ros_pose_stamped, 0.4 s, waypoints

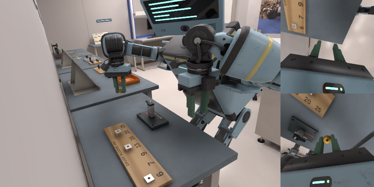R 511 -46 152, 0 -1 -100, 74 -67 1, 24. L 412 341 176, 1 0 -100, -100 1 -1, 40. Base. Camera 760 687 439, -40 -84 -38, -88 46 -10
right_pose: {position: {x: 0.5113, y: -0.0459, z: 0.1518}, orientation: {x: 0.914, y: 0.405, z: -0.001, w: 0.003}}
right_gripper: {position: 0.0237}
left_pose: {position: {x: 0.4117, y: 0.3405, z: 0.1756}, orientation: {x: -0.704, y: 0.710, z: -0.004, w: 0.001}}
left_gripper: {position: 0.0397}
base: {forward: 0.0000, left: 0.0000, turn_left: 0.000}

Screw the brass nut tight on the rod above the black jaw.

right_pose: {position: {x: 0.4367, y: 0.0388, z: 0.1489}, orientation: {x: 0.847, y: 0.532, z: -0.001, w: 0.002}}
right_gripper: {position: 0.0004}
left_pose: {position: {x: 0.4114, y: 0.3408, z: 0.1754}, orientation: {x: -0.704, y: 0.710, z: -0.004, w: 0.001}}
base: {forward: -0.0001, left: -0.0001, turn_left: 0.000}
